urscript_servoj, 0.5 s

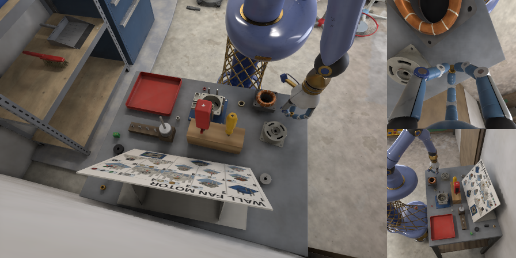R joints -13 42 18 124 -38 19 -49, 387 178 35, 1 0 -100, -38 92 0, 12, tips 0 -13 147, 12 7 146, -12 7 146. Torso joints 594. Base. Camera 823 -60 688, -41 -14 -90, -23 97 -5
servoj([-0.2278, 0.7333, 0.3104, 2.1555, -0.6700, 0.3392, -0.8610])
rq_move(234)
set_thumb([0.000, -0.013, 0.147])
set_index([0.012, 0.007, 0.146])
set_middle([-0.012, 0.007, 0.146])
set_torso([0.594])
set_base([0.000, 0.000, 0.0000])

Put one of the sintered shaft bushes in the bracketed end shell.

servoj([-0.1173, 0.6476, 0.3584, 2.2018, -0.6141, 0.3822, -0.8965])
rq_move(255)
set_thumb([0.000, -0.010, 0.146])
set_index([0.009, 0.005, 0.144])
set_middle([-0.009, 0.005, 0.144])
set_base([0.000, 0.000, 0.0001])
